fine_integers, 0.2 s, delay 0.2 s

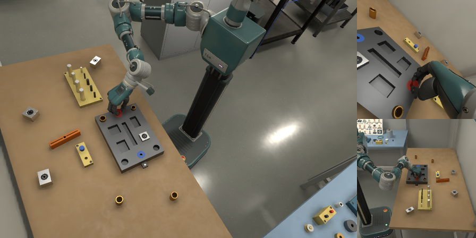R 511 -148 65, 1 1 -100, 99 -11 1, 11, tips 15 33 124, 23 59 125, 6 60 125, -10 43 56, -22 42 51. Base. Camera 930 325 980, -53 -24 -81, -65 73 21
51142,-14827,6468,23399,20927,284,1135,1476,3319,12394,2325,5946,12513,585,5962,12546,-981,4275,5624,-2191,4152,5118,0,0,0

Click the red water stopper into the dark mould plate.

51163,-14827,5577,23397,20925,294,0,1543,5329,11690,2142,4895,12127,571,4904,12010,-995,4221,5649,-2158,4154,5116,-1,0,0
